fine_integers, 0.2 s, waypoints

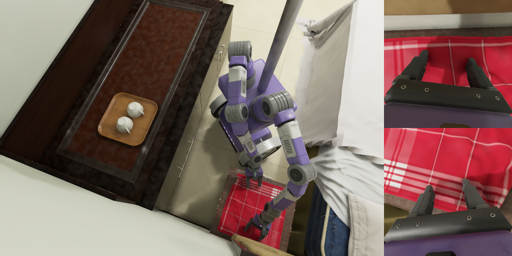R 210 422 26, 21 58 -79, 94 -35 0, 60. L 352 657 19, 58 34 -74, 51 -86 0, 80. Camera 525 489 1478, -9 -37 -93, -90 42 -8
20950,42169,2610,-21868,-15214,-7457,6005,35166,65680,1947,-26717,-7246,-10294,8021

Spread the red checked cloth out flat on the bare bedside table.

21097,42327,1851,-21851,-15228,-7467,6005,35169,65690,1748,-26775,-7137,-10305,8022
